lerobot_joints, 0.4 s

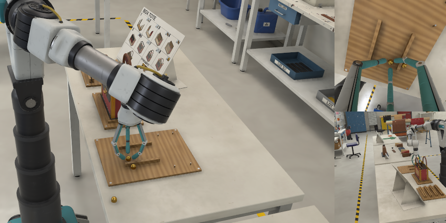R joints 75 63 -108 128 -116 71 -2, 290 -212 23, 0 0 -100, -29 -96 0, 27, tips 0 -20 200, 17 10 200, -17 10 199. Torso joints 477. Base. Camera -138 -1256 909, 41 75 -53, 90 -43 8
{"j1.pos": 75.3, "j2.pos": 63.2, "j3.pos": -107.9, "j4.pos": 128.1, "j5.pos": -115.9, "j6.pos": 70.6, "j7.pos": -2.4, "grip.pos": 15, "thumb_x.pos": 0.0, "thumb_y.pos": -19.9, "thumb_z.pos": 199.7, "index_x.pos": 17.1, "index_y.pos": 9.7, "index_z.pos": 199.6, "middle_x.pos": -17.1, "middle_y.pos": 10.2, "middle_z.pos": 199.3, "t1.pos": 477.3, "forward.pos": 0.0, "left.pos": 0.0, "turn_left.pos": 0.0}

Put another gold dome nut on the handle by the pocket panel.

{"j1.pos": 74.0, "j2.pos": 62.5, "j3.pos": -108.3, "j4.pos": 127.0, "j5.pos": -117.2, "j6.pos": 69.5, "j7.pos": -2.2, "grip.pos": 15, "thumb_x.pos": 0.0, "thumb_y.pos": -19.9, "thumb_z.pos": 200.5, "index_x.pos": 17.7, "index_y.pos": 9.6, "index_z.pos": 199.4, "middle_x.pos": -17.3, "middle_y.pos": 10.4, "middle_z.pos": 199.4, "t1.pos": 477.3, "forward.pos": 0.0, "left.pos": -0.1, "turn_left.pos": 0.0}
